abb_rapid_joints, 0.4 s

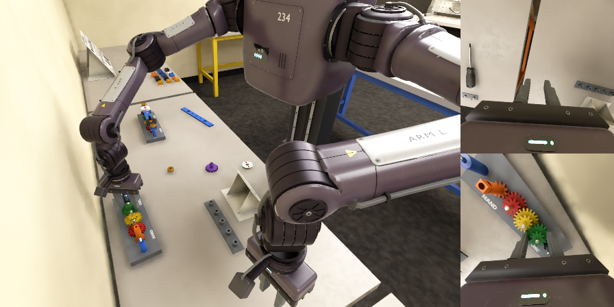R joints 69 24 -99 59 -65 -8 76, 543 -177 62, 0 0 -100, 75 -66 0, 38. L joints 87 69 -102 105 -76 -5 126, 430 344 211, 0 0 -100, 0 -100 0, 28. Torso joints 877. Base. Camera 630 475 699, -49 -63 -60, -79 61 0
T_ROB_R: MoveAbsJ [68.5,24.2,-99.0,59.2,-64.5,-8.0,76.3], vmax, fine, tool0;
T_ROB_R: g_MoveTo 38.3;
T_ROB_L: MoveAbsJ [87.1,69.2,-101.9,105.5,-75.7,-5.1,125.5], vmax, fine, tool0;
T_ROB_L: g_MoveTo 27.8;
Set_torso [876.5];
Set_base [0.0,0.0,0.0];

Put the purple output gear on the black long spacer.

T_ROB_R: MoveAbsJ [68.7,24.3,-99.0,59.5,-64.8,-8.0,76.4], vmax, fine, tool0;
T_ROB_R: g_MoveTo 43.7;
Set_base [0.0,-0.1,0.0];
